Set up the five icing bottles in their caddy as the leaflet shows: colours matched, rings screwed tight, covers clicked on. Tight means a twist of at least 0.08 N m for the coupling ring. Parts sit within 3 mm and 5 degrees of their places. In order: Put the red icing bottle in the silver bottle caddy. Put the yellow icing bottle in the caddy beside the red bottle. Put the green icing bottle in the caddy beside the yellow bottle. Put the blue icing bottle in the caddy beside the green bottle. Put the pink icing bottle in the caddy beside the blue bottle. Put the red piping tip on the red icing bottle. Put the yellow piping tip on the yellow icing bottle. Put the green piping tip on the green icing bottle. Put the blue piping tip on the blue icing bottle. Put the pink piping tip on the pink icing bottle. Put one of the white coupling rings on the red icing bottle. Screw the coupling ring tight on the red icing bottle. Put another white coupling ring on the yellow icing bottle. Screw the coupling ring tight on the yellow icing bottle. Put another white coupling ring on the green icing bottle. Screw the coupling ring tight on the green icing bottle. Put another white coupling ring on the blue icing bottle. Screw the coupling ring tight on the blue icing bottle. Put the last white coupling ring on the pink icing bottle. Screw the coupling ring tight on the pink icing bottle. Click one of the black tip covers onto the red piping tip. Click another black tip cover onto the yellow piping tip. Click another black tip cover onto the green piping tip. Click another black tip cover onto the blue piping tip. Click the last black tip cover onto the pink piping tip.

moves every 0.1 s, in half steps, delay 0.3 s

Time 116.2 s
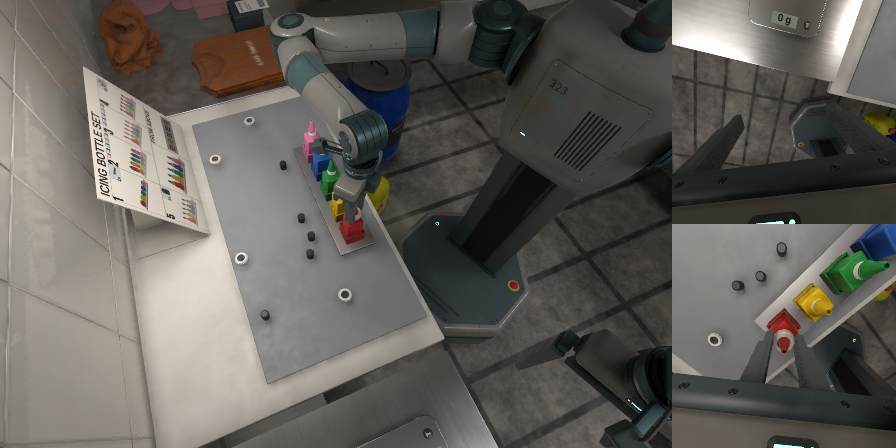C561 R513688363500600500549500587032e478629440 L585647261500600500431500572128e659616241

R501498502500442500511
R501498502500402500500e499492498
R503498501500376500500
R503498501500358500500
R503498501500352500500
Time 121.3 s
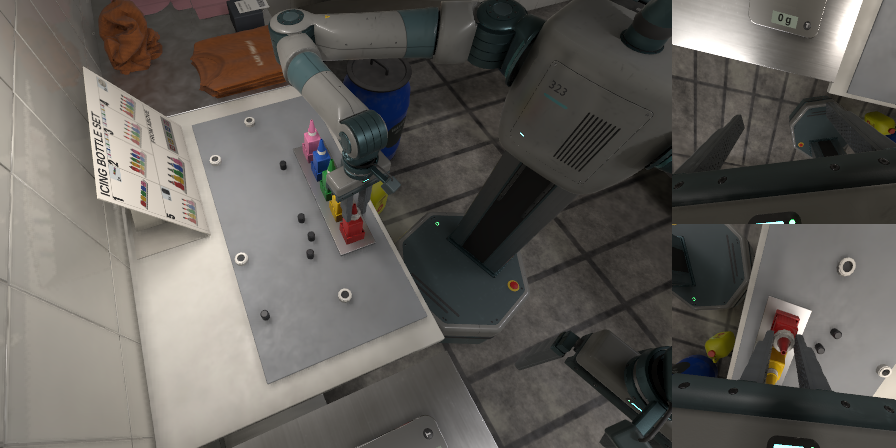C561 R513689363500600499411500455032e478627441 L585647260500600500431500572128e659616241

R501500502500650500500e501506497
R501500502500650500500
R502500504500650500500
R502500504500652500500e501504497
R504498503500650500500
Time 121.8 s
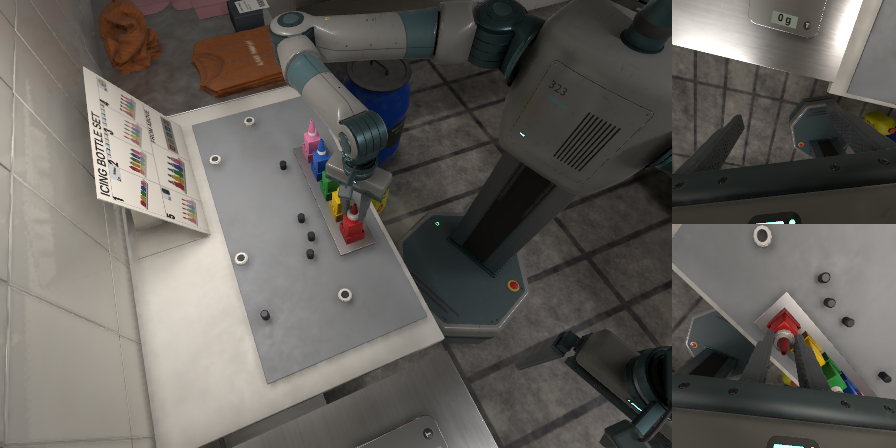C561 R513689363500600500417500556032e478628441 L585647260500600500431500572128e659616241

R501500502502648499500
R501500502502636499500
R501498502502596499500
R503498501500552500500
hold
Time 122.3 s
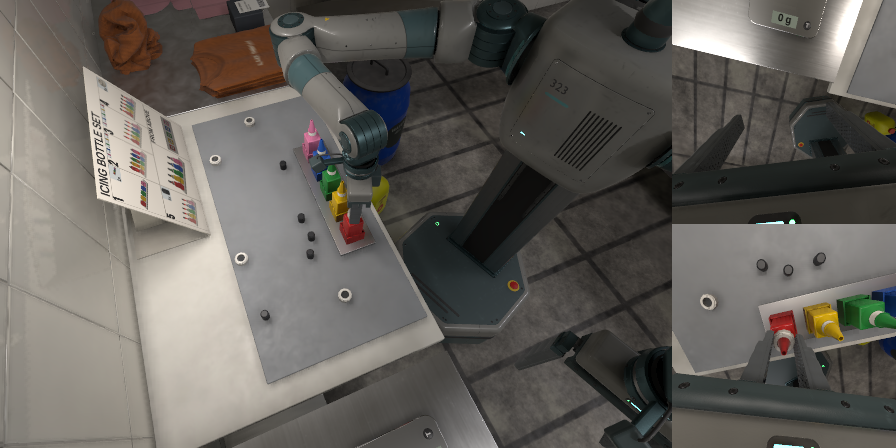C561 R513689363500600499508501600032e478629441 L585647260500600500431500572128e659616241

hold
hold
hold
R501498502500474500514e499492498
R501498502500442500511
